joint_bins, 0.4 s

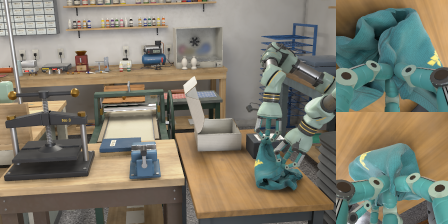R joints 124 21 -111 105 -87 75 44, 470 -22 131, 12 18 -98, -97 -18 -15, 2, tips 0 -9 144, 8 6 143, -7 1 142. L joints 130 27 -127 133 -120 54 93, 446 73 76, 41 -23 -88, 91 1 42, 2, tips 0 11 144, 7 -3 142, -8 -4 142. Torso joints 260. Base. Camera 928 1251 622, -7 -96 -27, -100 8 -3

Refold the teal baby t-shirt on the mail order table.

135 126 125 137 114 123 128 23 128 128 128 128 128 128 128 128 128 139 130 131 102 183 135 71 21 128 128 128 128 128 128 128 128 128 128 128 128 128
